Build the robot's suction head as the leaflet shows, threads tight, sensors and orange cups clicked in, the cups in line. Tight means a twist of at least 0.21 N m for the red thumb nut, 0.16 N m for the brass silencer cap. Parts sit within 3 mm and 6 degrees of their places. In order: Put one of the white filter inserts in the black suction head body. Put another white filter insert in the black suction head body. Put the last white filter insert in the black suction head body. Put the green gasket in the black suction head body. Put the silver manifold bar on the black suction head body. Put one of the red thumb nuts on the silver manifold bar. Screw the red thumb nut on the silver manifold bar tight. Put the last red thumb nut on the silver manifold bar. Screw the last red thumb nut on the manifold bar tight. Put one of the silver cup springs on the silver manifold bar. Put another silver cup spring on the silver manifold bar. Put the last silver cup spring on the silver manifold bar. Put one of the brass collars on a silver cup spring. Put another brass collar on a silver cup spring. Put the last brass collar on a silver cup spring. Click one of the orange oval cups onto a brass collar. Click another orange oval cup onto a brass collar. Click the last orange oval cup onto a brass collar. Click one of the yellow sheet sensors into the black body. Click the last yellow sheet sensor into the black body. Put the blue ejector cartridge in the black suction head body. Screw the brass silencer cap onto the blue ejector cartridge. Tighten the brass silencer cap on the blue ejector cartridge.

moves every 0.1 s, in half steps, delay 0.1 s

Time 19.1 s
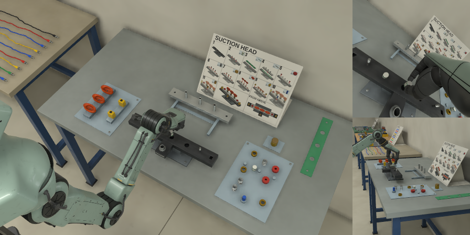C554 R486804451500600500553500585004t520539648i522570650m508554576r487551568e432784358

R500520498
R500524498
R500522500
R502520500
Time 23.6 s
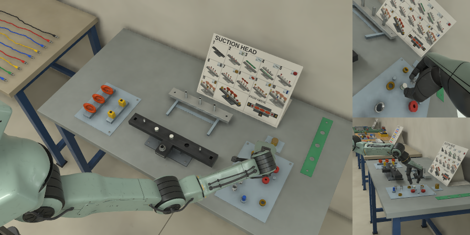C554 R573819419500600500537500593017t519531648i520581650m508552590r487548580e486756359

R500522500t500501500i500498500
R500514500t500504500i500495500
hold
Rt500504500i501494500
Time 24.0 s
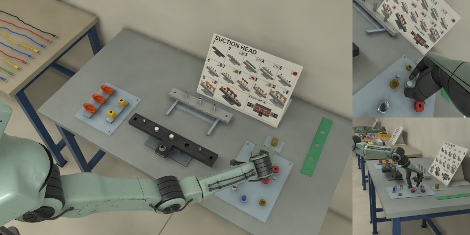C554 R572825419500600500537500593014t519533648i520579650m508552590r487548580e486755359

R500500500t500503500i501494500
Rt500503500i501494500
Rt500503500i500495500
Rt500501500
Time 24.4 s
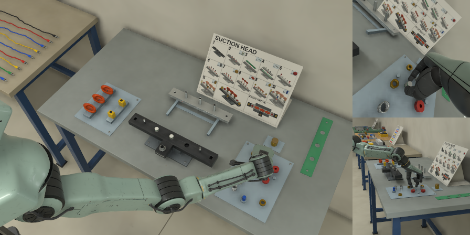C554 R572825420500600500537499593006t519537648i521572650m508552590r487548580e486755359

Rt501503499i501495498m500500499
Rt501508498i502491497m500500496r500500497
Rt501513497i502489496r500500496
R500496500m500500496
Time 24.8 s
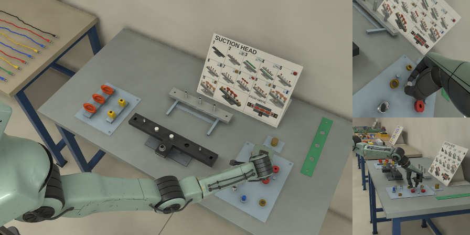C554 R572825420500600500537499593005t520537648i522570650m508552587r487548578e486755359

R498478500t501513496i501488496m500500496r500500497
R496458501500502500500m500500496r500500497
R483446506i502488496m500500496r500500497
R466442510500504502500t502512497m500500496r500501497
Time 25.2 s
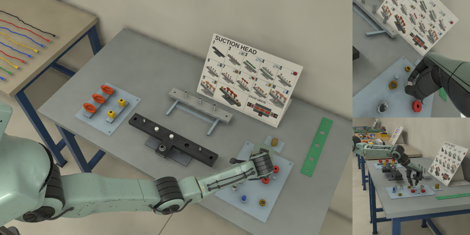C554 R572818420501600501538499592004t519539648i521570650m508553582r487548573e483758359

R451444516498504502500m500500496r500501497
R441446522498504502500
R430450523500506502500m500501497r500501497
R420454528500506502500
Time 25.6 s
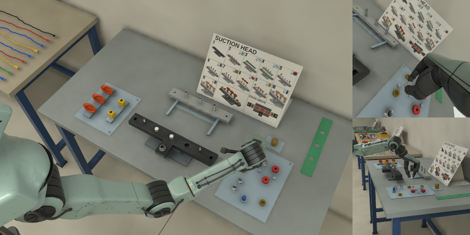C554 R562807423501600500541500591004t519538648i521570650m508553578r487549570e476764359

R411460529500506502500
R407464530500506502500r500502499
R405470532500504502500
R405478534500504502500
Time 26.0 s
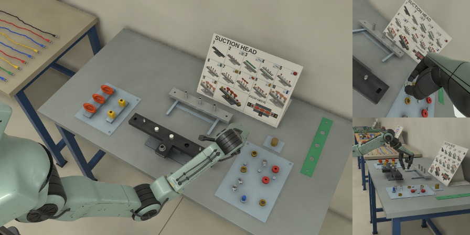C554 R543798428501600501545499589004t519538648i521570650m508554576r487551568e464772360

R403486533500506502500
R403494531498506502500
R405504530498506502500
R415516529500504502500
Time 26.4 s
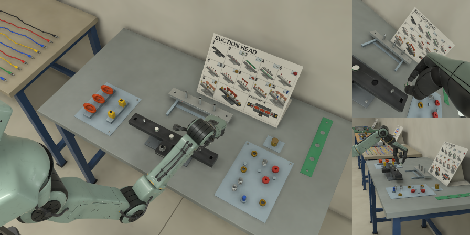C554 R522794435501600500549499587004t519538648i521570650m508554576r487552567e451778361

R430526525500504502500
R447532517
R462532511500502502500
R477530507
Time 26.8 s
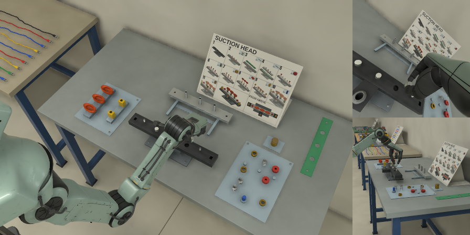C554 R505800441500600499552500585004t519538648i521570650m508554576r487552567e439783358

R487522504
R494510501502500500500
hold
R500500500
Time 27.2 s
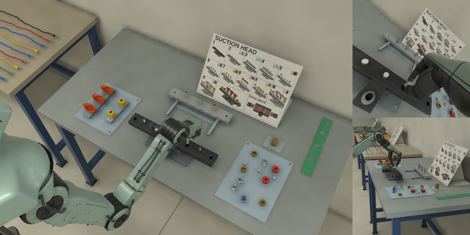C554 R502804441500600500553500585004t519538648i521570650m508554576r487552567e437784357

hold
R500504500
R500514500
R500522500
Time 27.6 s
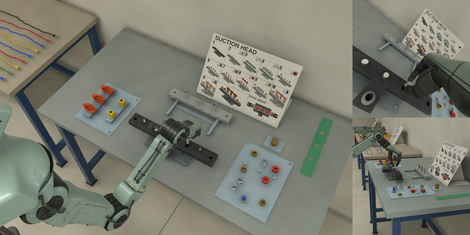C554 R502804441500600500553500585004t519538648i521570650m508554576r487552567e437784357

R500524500
R500524500
R500520500
R500512498
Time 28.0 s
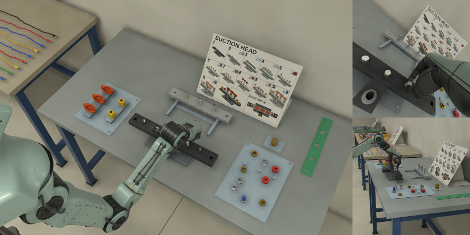C554 R502809442500600500553500585004t519538648i522569650m508554576r487552567e436784355

R500506500
hold
hold
Rt502511497i502491497
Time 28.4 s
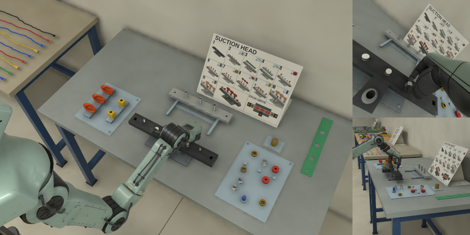C554 R502811441500600500553500585004t519538648i522569650m508554576r487552567e436785355

R500498500t501505499i501496499
Rt500499500i499500500
hold
Rt500499500i500501500
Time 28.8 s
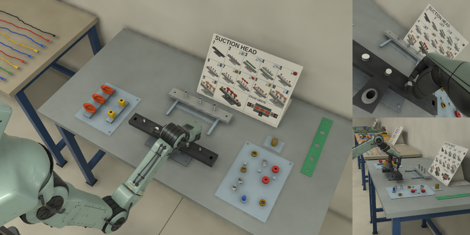C554 R502811441500600500553500585006t519537649i521571650m508554576r487552567e436785355

R500496500
R500480500t500498500i500502500
R500462500t500494500i499508500m500500502r500499502
R500450500t500493500i498509500m500499506r500497507
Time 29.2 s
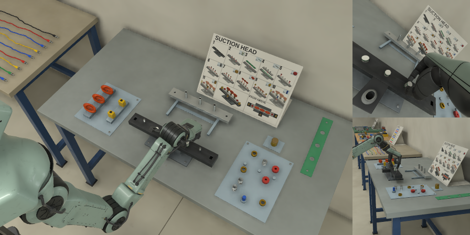C554 R502808442500600500553500585009t519535649i521572650m508554576r487552567e436784355

R500448500t501496500i499507500m500499504r500497508
R500454500t501500500m500499508r500498508
R500464500t500501500m499501505
R500482500m499501505r500500503
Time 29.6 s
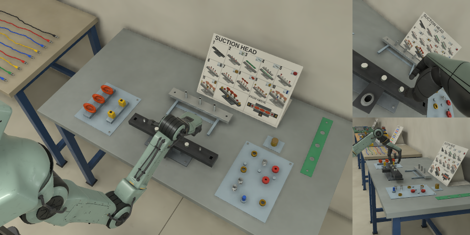C554 R502797441500600501553499585017t520530649i520581650m508552584r487548577e439783358

R500494500m500500503
Rm500500503r500500501
Rr500500501
Rm500500502
B505500499
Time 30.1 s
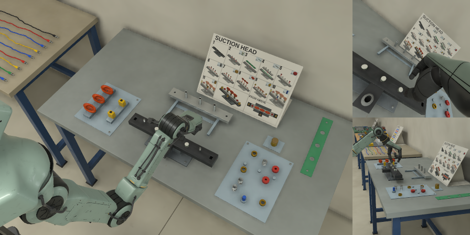C554 R502796441500600500553500585017t519531649i520581650m508553589r487548580e440782359

B514500497
B525500494
B534500492
B542500490
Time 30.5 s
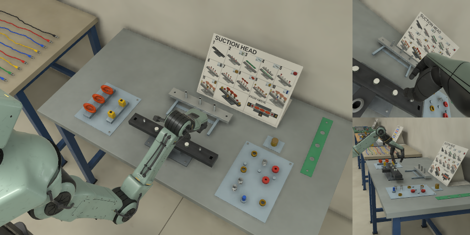C554 R510795444500600501554499584017t519530649i520581650m508552589r487548580e445782362

B548499488
B553499486
B557499487
B558499488
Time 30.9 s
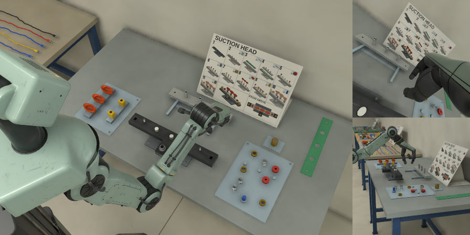C554 R533796452500600500557500582017t519530649i520581650m508552590r487548580e464782372

B558499487
B556499488
B551499489
B545500490
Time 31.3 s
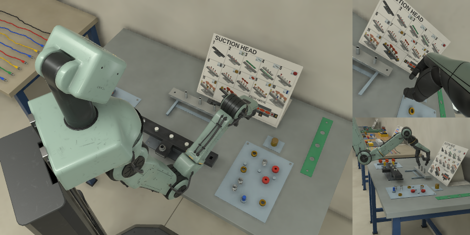C554 R560796460500600500560500580017t519531649i520581650m508552590r487548580e488782383

B538500491
B530500492
B521500494
B511500498
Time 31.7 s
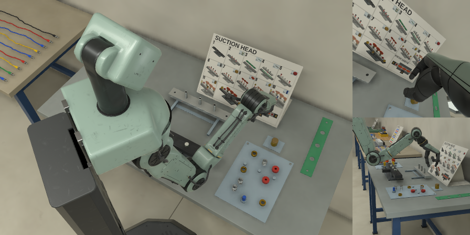C554 R577796465500600500562500578017t519531649i520581650m508552590r487548580e504782390

hold
hold
hold
hold
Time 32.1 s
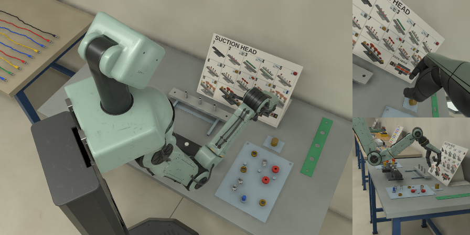C554 R578796465500600500562500578017t519531649i520581650m508552590r487548580e506782391

hold
hold
hold
hold
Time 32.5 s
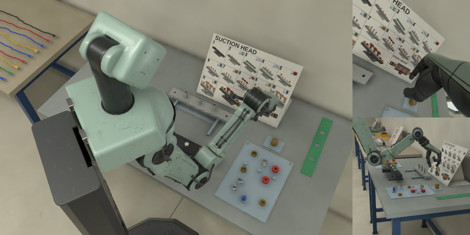C554 R578796465500600500562500578017t519531649i520581650m508552590r487548580e506782391

Rt500499500i499503500
Rt500489502i499514502
Rt500473502i499525501
Rt500465499i500535498
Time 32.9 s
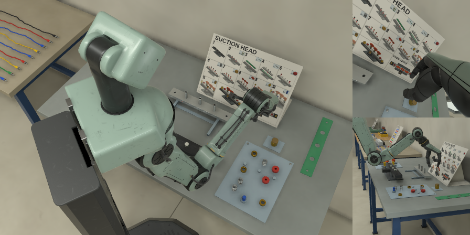C554 R578796465500600500562500578029t519523650i519591652m508553590r487548580e506782391

Rt500471497
Rt500482497i500516497
hold
hold
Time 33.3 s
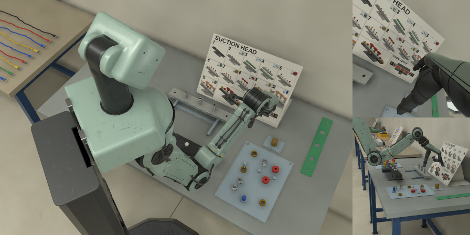C554 R578796465500600500562500578081t519488648i519624649m508553590r487548580e506782391

R504502499500502500500t500504501
R521506495502512500500t500508501i500497501
R540512489506524501500t500510501i500493502
R554518485506532501500t500510500i500491501
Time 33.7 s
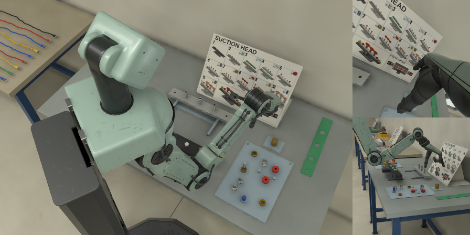C554 R581797464500600502567499574075t519494649i519623649m508553590r487548580e506782391

R561520484506536501500t500510500i500490501
R563518484508536501500t500510500i500491500
R563516482508536501500t500509499i500490500
R563516482506538499500t500510494i500490499
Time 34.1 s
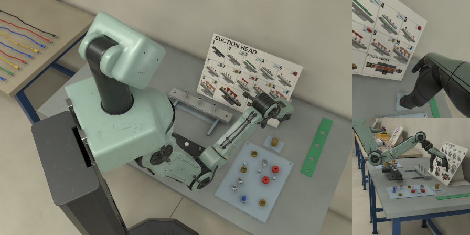C554 R594801461499600507584497554055t519507649i519609650m508553590r487548580e509782390

R563516484506538499500t501511486i500490494
R561516484508536499500t502510483i501491488
R561516484508538499500t501504490i502491484
R563516484506538501500t501503493i501497492
